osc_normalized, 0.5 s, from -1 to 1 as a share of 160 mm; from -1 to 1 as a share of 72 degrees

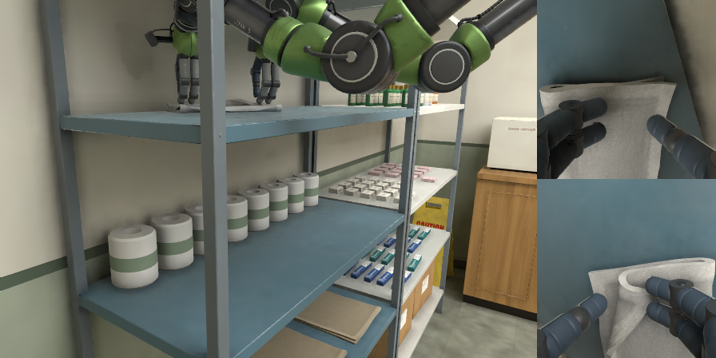R 713 36 1282, 27 -15 -95, -82 49 -31, 32, tips 0 -25 146, 12 24 147, -12 24 147. L 800 208 1282, 27 -15 -95, 82 -49 31, 33, tips 0 26 146, 12 -24 147, -12 -24 147. Camera 137 831 1281, 56 -80 -21, -82 -57 1

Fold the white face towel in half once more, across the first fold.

[0.200, -0.104, 0.003, -0.023, -0.047, 0.000, 0.49, 0.000, 0.000, 0.000, 0.000, 0.000, 0.000, 0.000, 0.000, 0.000, 0.116, -0.058, 0.004, -0.024, -0.041, 0.000, 0.48, 0.000, 0.000, 0.000, 0.000, 0.000, 0.000, 0.000, 0.000, 0.000]
